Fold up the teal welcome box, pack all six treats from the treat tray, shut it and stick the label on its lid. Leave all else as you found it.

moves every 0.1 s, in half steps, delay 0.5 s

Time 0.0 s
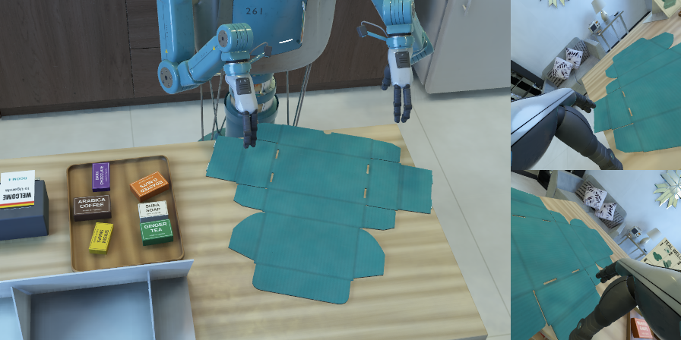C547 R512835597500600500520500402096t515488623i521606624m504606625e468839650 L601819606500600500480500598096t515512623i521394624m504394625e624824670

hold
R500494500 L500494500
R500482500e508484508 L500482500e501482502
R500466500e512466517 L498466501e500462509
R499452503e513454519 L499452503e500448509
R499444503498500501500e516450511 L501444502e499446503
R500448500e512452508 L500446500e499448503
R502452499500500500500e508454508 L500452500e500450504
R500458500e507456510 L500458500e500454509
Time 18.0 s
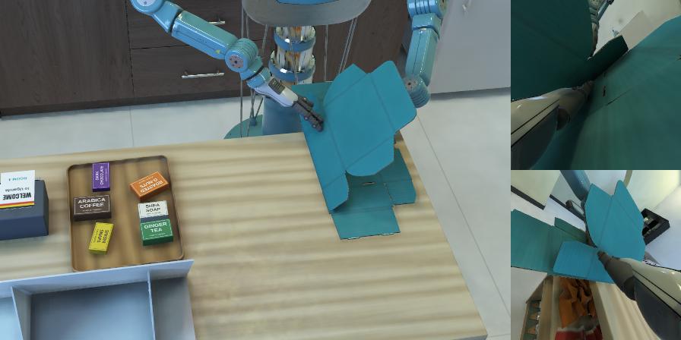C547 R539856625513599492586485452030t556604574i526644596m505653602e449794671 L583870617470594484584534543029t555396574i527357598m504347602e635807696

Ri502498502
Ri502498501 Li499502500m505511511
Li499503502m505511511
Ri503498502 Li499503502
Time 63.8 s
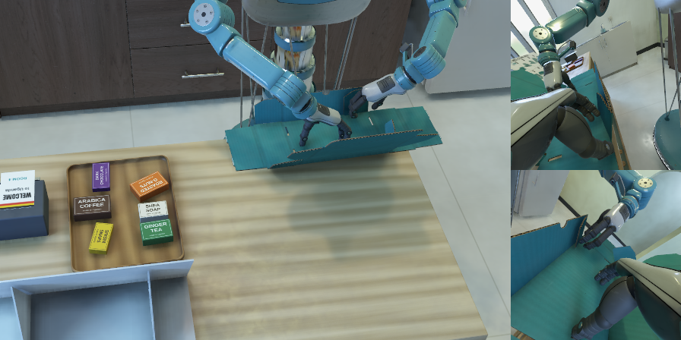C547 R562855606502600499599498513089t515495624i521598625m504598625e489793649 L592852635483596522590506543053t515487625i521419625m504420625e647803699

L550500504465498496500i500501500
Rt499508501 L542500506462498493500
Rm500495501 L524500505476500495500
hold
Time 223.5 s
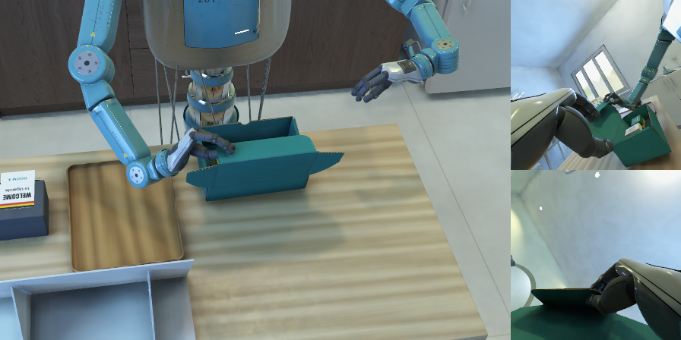C547 R502807547596497473498400506000t515541624i521552626m505554626e420799605 L581806597432571480554566552047t515485625i521422626m504422625e615791685

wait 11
Ri496471484m500483491
hold
R500506500506500504500
R498492510523500507500
R494478522539500509500e411482515
R493470529547498512500
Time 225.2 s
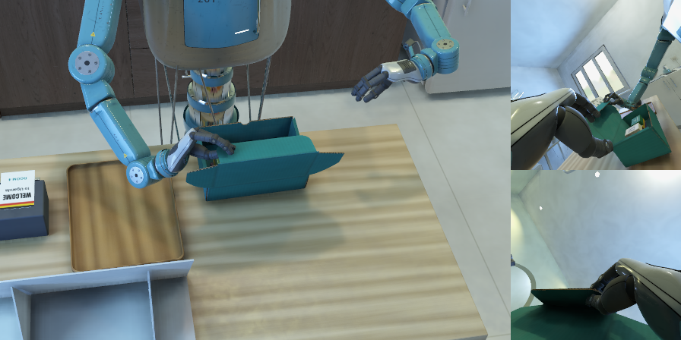C547 R502807547596497473498400506000t515541624i522551626m505554626e420799605 L581806597432571480554566552047t515485625i521422626m504422625e615791685

R491470530548498514500
R491470534547500512500t505536479m502485491
R490470542547500512500
R486470552549500511500
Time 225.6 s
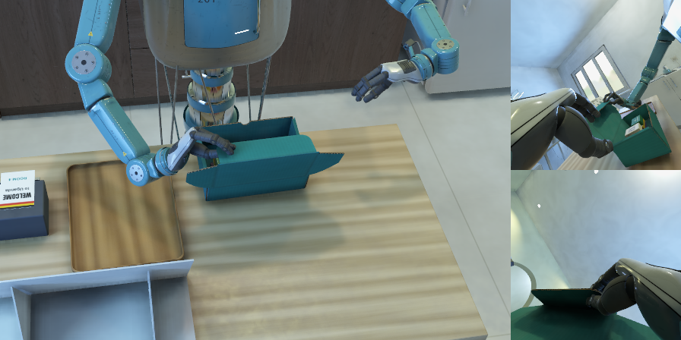C547 R501805549596501473500400496000t515540624i521551626m503553626e410798607 L581806597432571480554566552047t515485625i521422626m504422625e615791685

R486472557543498509500
R491482539525498507500
R498492516508498503500
hold
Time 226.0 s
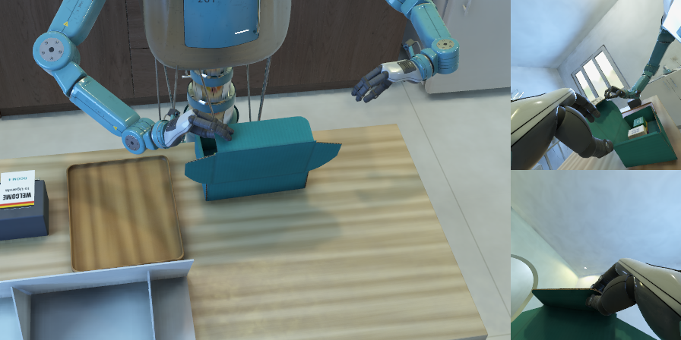C547 R500799556595517476508407464000t515540624i521551626m504552625e394794613 L581806597432571480554566552047t515485625i521422626m504422625e615791685

hold
hold
Rt503534482i497475486m500488493 L498500490516486511500t500498500i500502500
R500500500t501517494i499488495m500494497 L495500478532472519500t500494500i500506500m501505501
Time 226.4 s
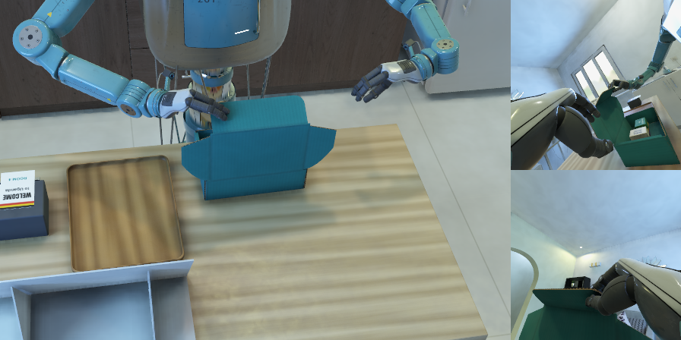C547 R497794565594528482513419443000t516539624i521550626m505552625e386793619 L581806597432571480554566552047t515485625i521422626m504422625e615791685

Rt500499500i500501500m501500500 L495500474539468524500i500506500
Rm500501500 L496498476537468525500t500495500i500506500m500505500e510484513
Rt500499500i499502500m500502500 L496498476537466525500t500496499i500504499m500502499
R495498502t500499500i500502500m500502500 L497498477538466523500t501485497i500511497m500506498
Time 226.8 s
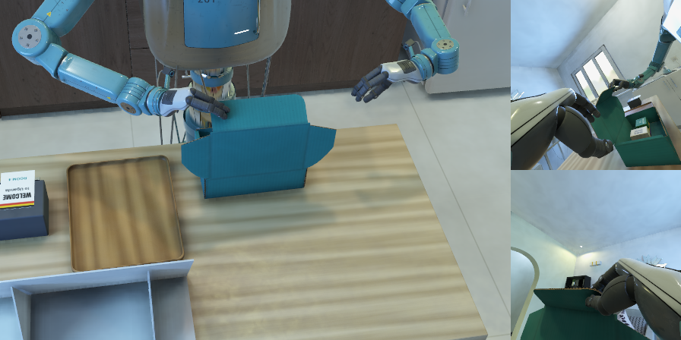C547 R498794565594528482513419443000t516539624i521550626m505552625e386793619 L581806596432571480553566553047t515484625i521422626m504422625e615791686

R465488509500502500500t500497500i500504500m501504500 L497500477538466523500t500499500i500501500m500501500
R430480515502504499500t500491499i500512499m500509500 L496498476536466523500t500492498i500505499m500504499
R412484514506506499500t500487500i500516500m500514500 L494496476537466525500t499506501i500495501m500500501
R411492506511506500500t500490500i500513500m499512500 L494496476537468525500
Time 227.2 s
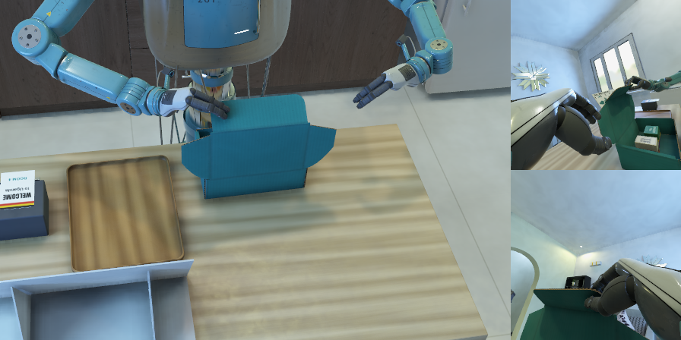C547 R498794565594528482513419443001t516537625i521552626m505553625e386793619 L579806591425563482527554580035t515479625i521429626m504427626e617788688

R415504489520506500500 L495500474538468523500m500499501
R420512476529506501500 L495502474538466523500
R449512479522504499500 L492502473539466524500
R481506491 L487504471537468525500
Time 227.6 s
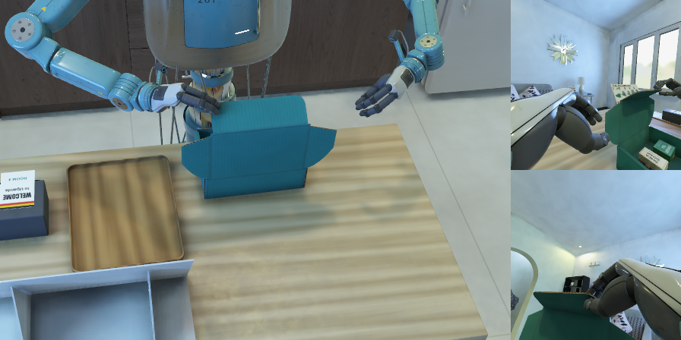C547 R485791568594528480512420441019t515529624i521563625m505562625e377786625 L578805585418554479494528596023t516471623i521435624m504431624e619783690

L470516461530472519500
L454524455523480514500
L462516469512488508500
L485506487
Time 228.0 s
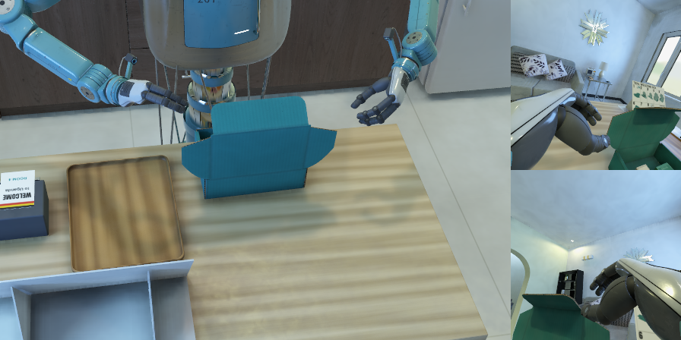C547 R470793565593531481509430429031t515524624i521570626m504570625e368775630 L576805580415546474469498595031t515476624i521431625m504430625e622774686

R501498502
hold
hold
hold
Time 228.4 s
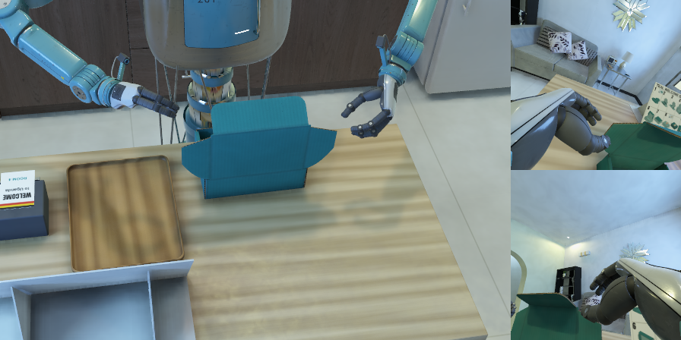C547 R470793564593531481509431429032t515523624i521570626m504570625e368775630 L569808572415542469458479588031t515476624i521431625m504430625e621774677

hold
R504502498503500501500
R509504496507498501500
R519506494514494503500
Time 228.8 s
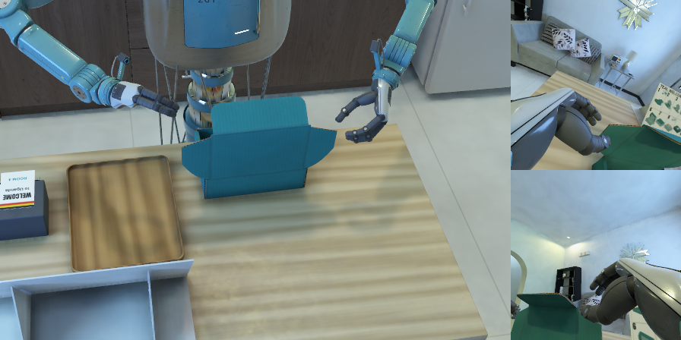C547 R470793565593531481509430429032t515523624i521570626m504570625e368775630 L569808572415542468456478587031t515476624i521431625m504430625e621774677

R524510490522494506500e512518493
R528512483529496507500e516530493
R524516481536498506500e520538496
R520518476542500506500
R510520474546506506500e524546500
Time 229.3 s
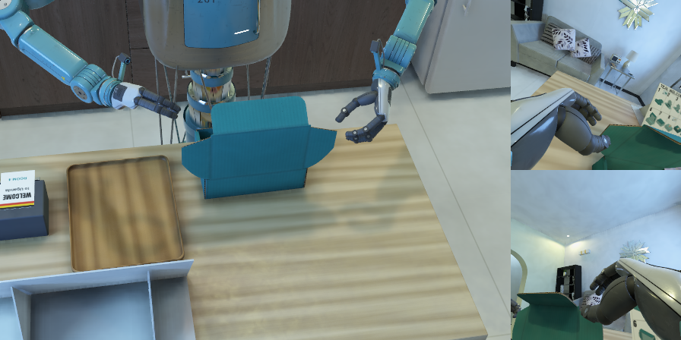C547 R472794564593533485511435425032t515523624i521570626m504570625e369776629 L569808572415542468456478587031t515476624i521431625m504430625e621774677

R501520471550510504500e526550504
R486524469553516505500e527550508
R476526471550518504500e526546510
R470528476547522503500e525542511
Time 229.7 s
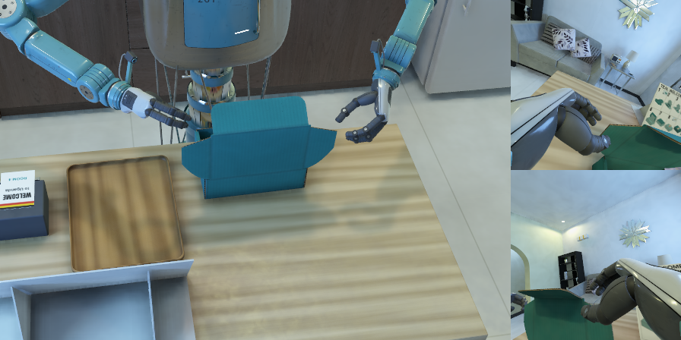C547 R477798560592540498515460410032t515523624i521570626m504570625e373783628 L569808572415542468456478587031t515476624i521431625m504430625e621774677

R468526481543522503500e521536513
R468522486536518502500e517530510
R473518492527514501500e513522510
R483514496518510501500e509514505
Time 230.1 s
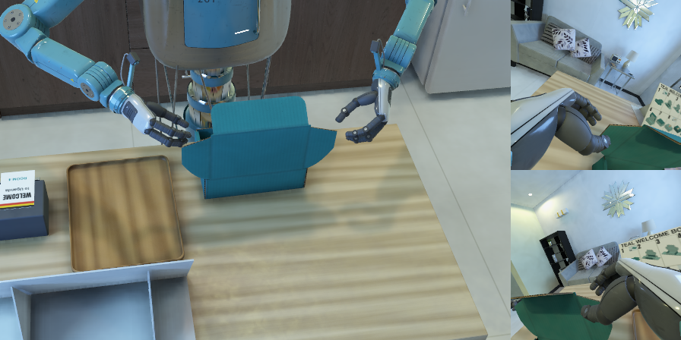C547 R474803554591542503505496400032t515523624i521570626m504570625e379793629 L569808572415542468456478587031t515476624i521431625m504430625e621774677

R493506499e505506502
R497502499503502501500
hold
hold
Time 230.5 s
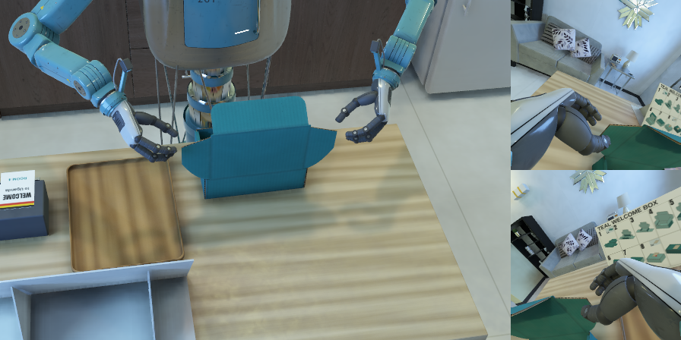C547 R468807552591542502493518402032t515523624i521570626m504570625e382799631 L569808572415542468456478587031t515476624i521431625m504430625e621774677

hold
hold
Le497512503
Le492530506
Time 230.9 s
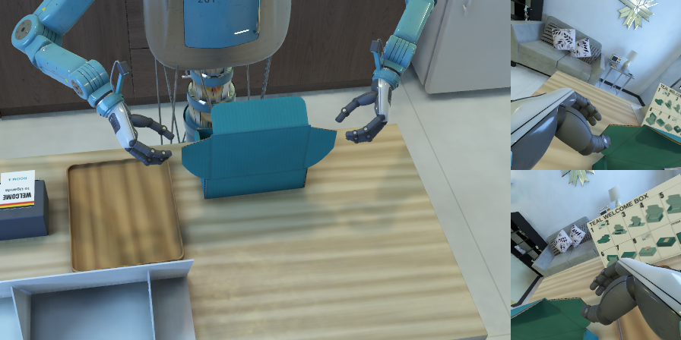C547 R467808552591543501491522403032t515523624i521570626m504570625e383800632 L569808572415542468456478587031t515476624i521431625m504430625e621774677

Le486542508
Le482548508
Le479550507
Le476554506
Le471558504
Le463560501
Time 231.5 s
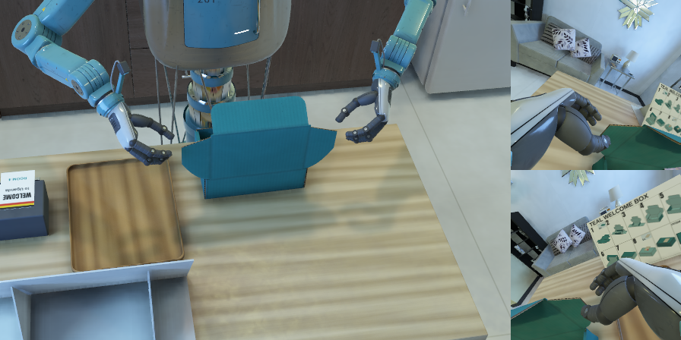C547 R467808552590543501491522403032t515523624i521570626m504570625e383800631 L569808572415542468456478587031t515476624i521431625m504430625e619779678

Le458560499
Le452562495
Le446562491
Le441560484
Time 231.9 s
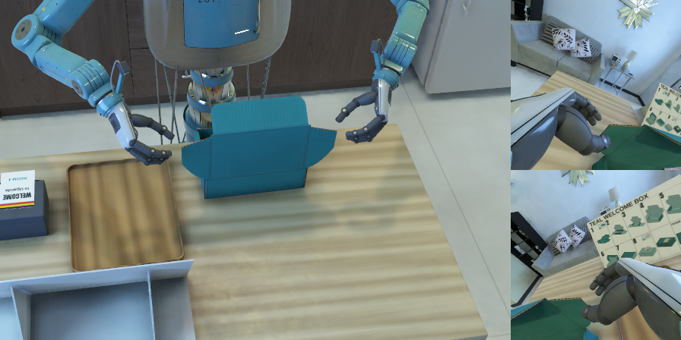C547 R467808552590543501491522403032t515523624i521570626m504570625e383800631 L569808572415542468456478587031t515476624i521431625m504430625e615791680

Le437556480
Le430552476
Le429544472
Le452526480
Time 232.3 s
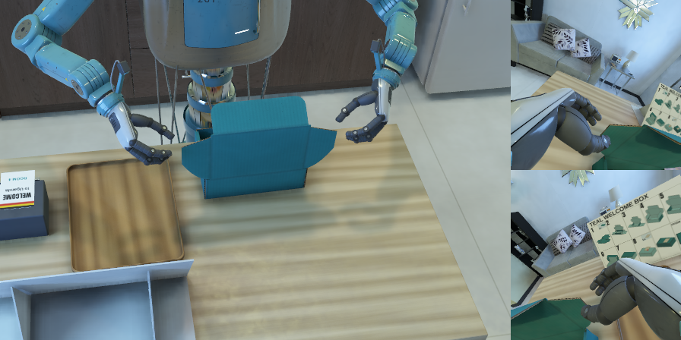C547 R467807552590543501491522403032t515523624i521570626m504570625e383800632 L569808572415542468456478587031t515476624i521431625m504430625e605804679

hold
hold
R506502499t500501500i500498500 L497502499m500501500
R530514500t500502500 L479510487
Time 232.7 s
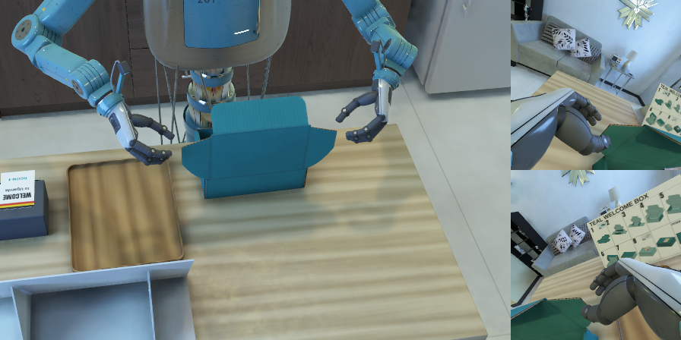C547 R467807552590543501491522403032t515523624i521570626m504570625e383800631 L569808572415542468456478587031t515476624i521431625m504430625e590815675

R555524502t501512498i499492498m500497499 L459522476500498500500t501489498i500506499m500504499
R555524502t500502500i500497500m500498500 L455522476t500498500i500501500m500502500
R540518502t500507499i500494499m500497500 L463518486t501494499i500503499m500503499
R521512502t501518494i500487496m500493498 L478508494t502482495i500512497m500508498
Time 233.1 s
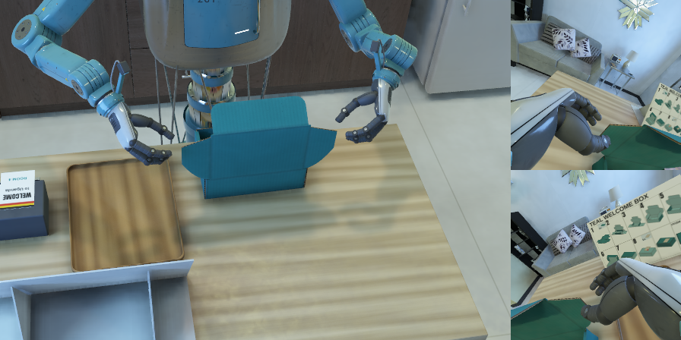C547 R468807552590543501491522403032t515523624i521570626m504570625e383800631 L569808572415542468456478587031t515476624i521431625m504430625e588816674

Rt500501500i500499500m500499500 Lt500499500i500501500m500501500
Rt499493502i500506502 L499500498t501490497i500507499m500504499
Rt499488503 Lt499511503i500494502m500496501
L500500500
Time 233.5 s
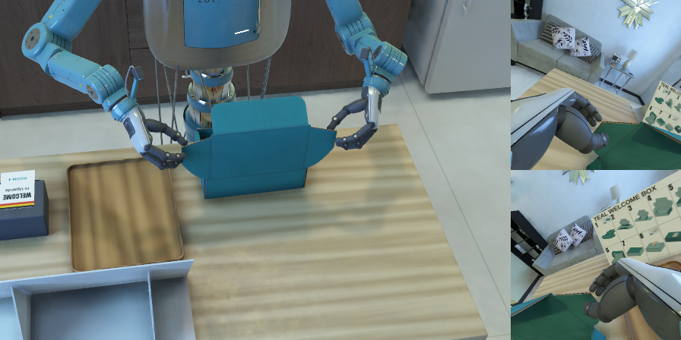C547 R477812552591542501491522403022t516530624i521565625m504568625e391806629 L561812568415542467456478587023t515471623i521433625m504433625e583818671

Rt500504501i500494500m500496501 Lt499504502i500500501m500503501
Lt499497501m500504501
Ri500493500m500495500 Lm500504500
Rt500506500i500494500m500494500 Lt500496500i500504500m500505500
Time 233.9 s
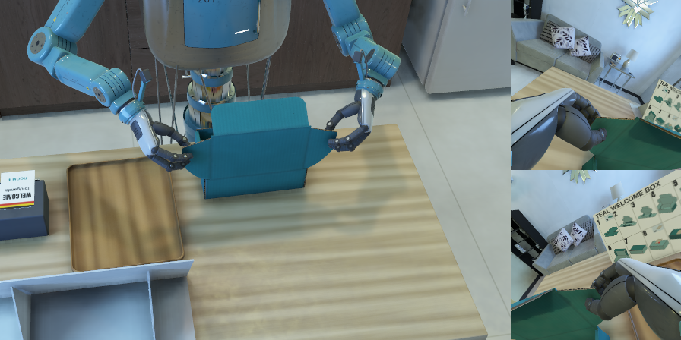C547 R479813552590543501491522403020t515530624i521564626m504566625e392806629 L560813567415542467455478587009t516463622i521440624m504437624e582818671

Rt500506500i500494500m500494500 Lt500496500m500505500
Rt500506499i500493499m500494499 Lt500496500i500504500m500505500
Rt500506499m500494499 Lt500496500i500504500m500506500
Rt501509497i499494498m500497499 Lt500496500i500504500m500500499
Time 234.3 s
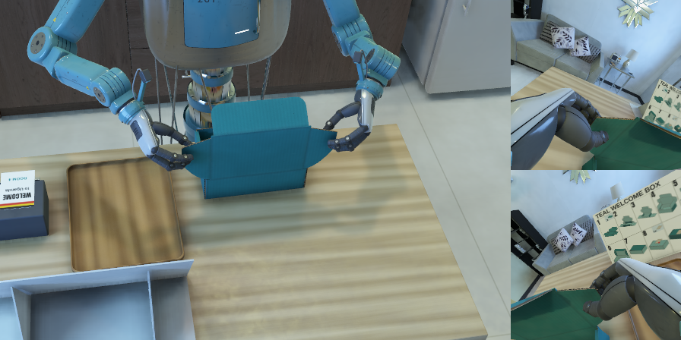C547 R479813552590543501491522403012t515533625i521559626m504562626e392806629 L560813567415542467455478587012t515466624i521439625m504439625e582818671

Rt503524489i498486493m500492496 Lt500501500i500504500m500500499
Rt505537479i498477487m501488493 Li500504500
Rt506539477i499475485m501486492 Lt501492498i500503499m500504499
Lt503475490i499513494m500509496
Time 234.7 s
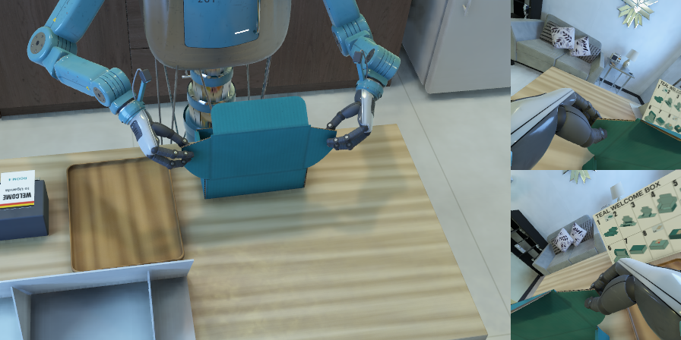C547 R479813552590543501491522403002t515538625i521553626m504557626e392806629 L560813567415542467455478587005t515463624i521443625m504443626e582818671

Lt504469486i499517491m501511495
Ri498475486 Li499517491m501511494
Lt505469483i499519489m501513493
R498500501500504500500 L501500502500498500500t506464479i500523487m500514493
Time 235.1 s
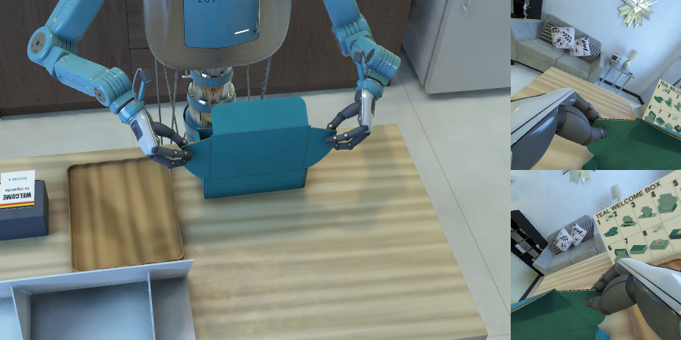C547 R479813552590543501491522403000t514541624i520551625m505556625e392806629 L560813567415542467455478587002t515462624i521448625m504443625e582818671

R499498507500516500500 L499500507500484500500t506463478m500515492
R500498515500530500500 L497500514500468500500
R500498520500540500500 L495498518501460502500
R502500519500542500500 L495498518501458502500
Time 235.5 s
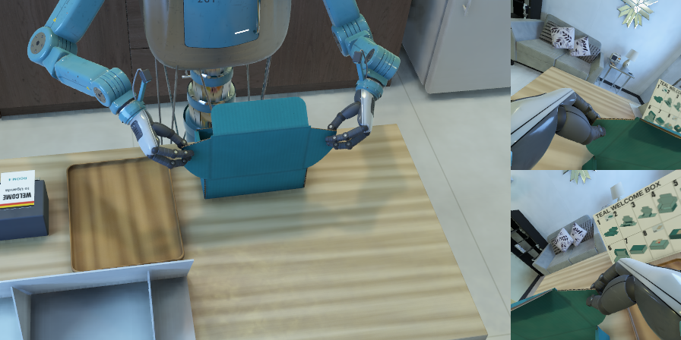C547 R479813552590543501491522403000t515541624i521551625m505556625e392806629 L559813567415542467456478587000t515459624i520448624m505444625e582818671

R501500517500540500500 L492498517500458500500
R501500517500540500500 L489498516502460499500e451518522
R504500518500542500500 L489498516502460499500e469512518
R506500519500542500500t508536479m500484491 L489500516500460500500t508465479i499524486m500517490e472508517
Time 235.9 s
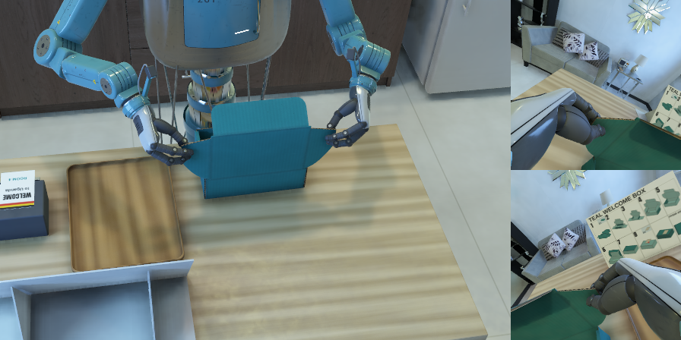C547 R479813554589543484473522406000t515541624i521551625m505556625e396813635 L559813569423542452440478577000t514458623i520448624m505444625e576822676

R508500518500540500500 L489500514500458500500e469508509
R507502516500540500500e566518521 L488500512500458500500e470506502
R509504516501542502500e548508501 L488504512501458502500e472504495
R509504516503540501500e536500487 L487504510501462502500t511464479i499522487e475502489
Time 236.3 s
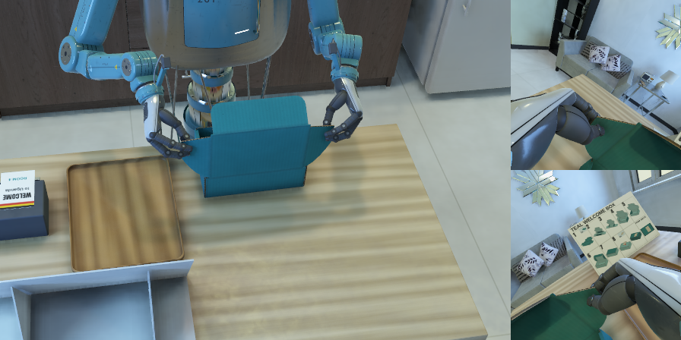C547 R479812556581542459447522418000t513542623i521551625m505557626e410822644 L558813572440543432420478556000t513457623i520448625m505443626e566826681

R508504514502526499500e521498484 L487504510503474501500e489500490
R507504510500512500500e506498489 L488504507503488501500e499500494
R504504505e500498491 Le503500497
R503504501503500501500 L498504501
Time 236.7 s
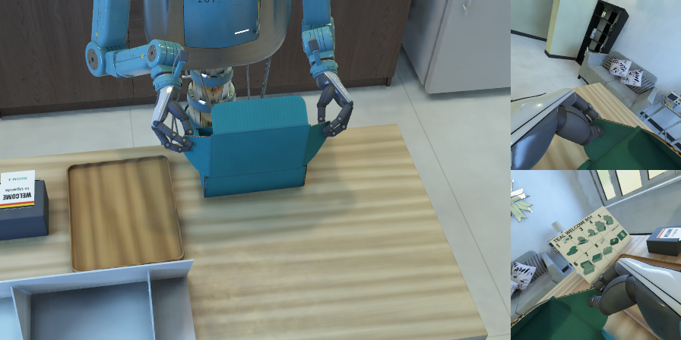C547 R480812559565542437425522437000t512541623i521550625m501557626e423826648 L556812574463541417407478531000t511458623i520449624m500443626e560827682

hold
Rt512536479m504483491
Lt512465480i499522488m505519490
R507504506t511531484i498480489m505486493e498498496 L493502505t512470485i499517491m504515492e503498501
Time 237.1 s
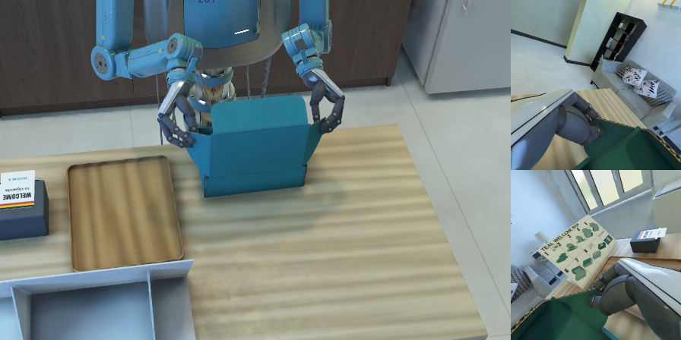C547 R481812562557541429418522447000t512542623i521550625m501557626e426826646 L554812576473542413404478519000t511458623i520449624m500443626e559827681

R515502520t510525489i499484492m505488494e494496492 L483500516502498499500t511476489i499513493m504513493e512498503
R525500526t509521491i499486493m503489494e500496489 L473498518t510480492i499511495m504512494e518496501
R532500523t508518493i499487494m501489495e508498488 L468498512t509483493i501509496m503511495e518496492
R536500517t508516494i501489495m501492496e509496481 L464500503t509485494i502508497e516496482
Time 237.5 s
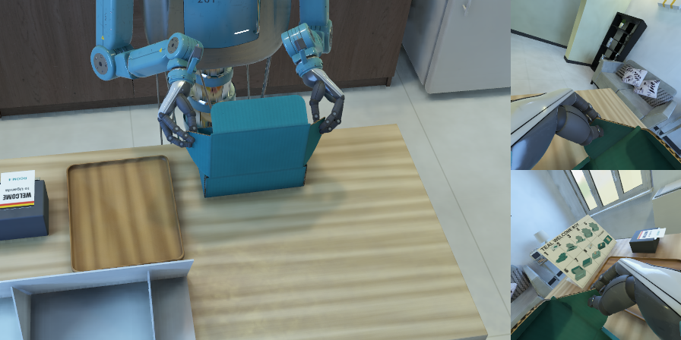C547 R481812562557542429418522447000t512541623i521550625m500557626e426826646 L554812576473542413404478519000t511458623i520449624m501443626e559827681

R534502513t508516494i502490496m501494497e512496477 L464500498t508486495i501507497m500509496e506496480
R533500510t507516494m500496498e518496486 L466500493t506486495m500507496e493498484
R534500507t505515495i500490496e523498492 L468502492t505486495m500506497e483500486
R530500504t504514495 L473502492t504486495i499507497
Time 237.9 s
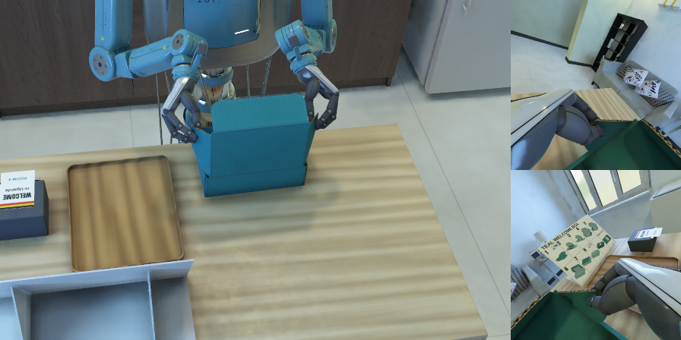C547 R485812566557542429418522447000t514540624i519551625m504555624e426826644 L549812579474542413404478518000t514459624i520447624m504444625e562827681

Rt503514495 L480504494t503487495i499508497
R516502502 Lt502487496
Rt502514495m500494498 Lt502487496i500509497
L489504496
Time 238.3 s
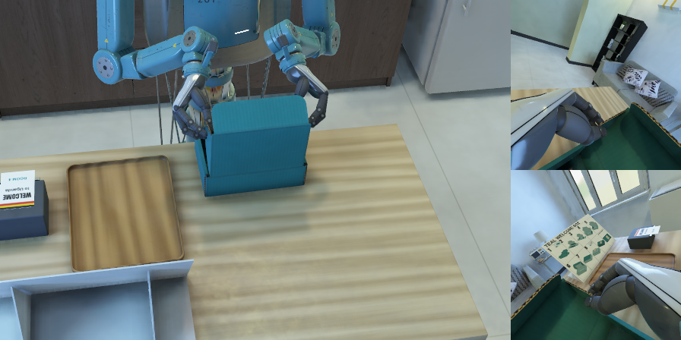C547 R490811568556542428417522448001t517539624i521554626m504556625e429825641 L544812579475542413404479517001t517461624i521446625m504444625e561826677

Rt501514495
R504502500502488499500 L498504496500512504500t501487495
R493502499502478499500 L511504500502520504500
R482504495502468499500e433496507 L521504502501530502500
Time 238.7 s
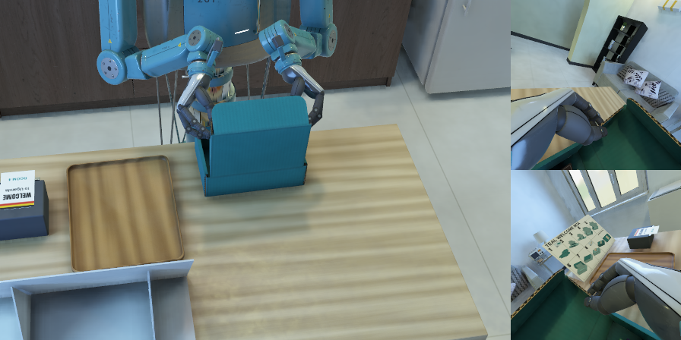C547 R491811568555542428417521449003t517538625i521555626m504557625e431825641 L543812578476542413404479516003t517462625i521444625m504443625e560826677

R475504489499460498500 L527504497501538502500
R476504484500458500500t500512496 L531502495501540502500
R477504482500460500500 L532504493501538502500
R481504487502470499500 L525502493501528502500
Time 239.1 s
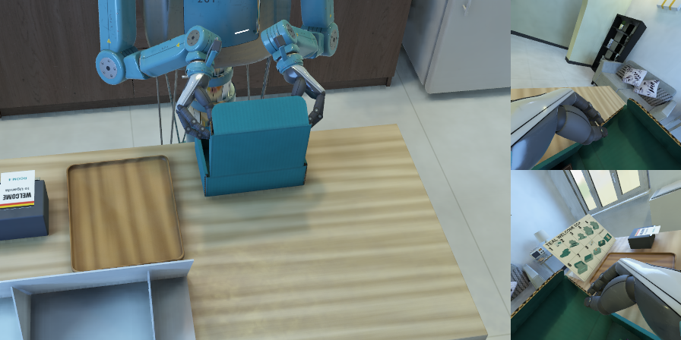C547 R490811568558543431419521445002t517539624i521555626m504556625e427825641 L544812578471542414405478521002t517461624i521445625m504443625e563826678

R490502493 L514502496501514502500
hold
R502502499
Lt500488496m501505498
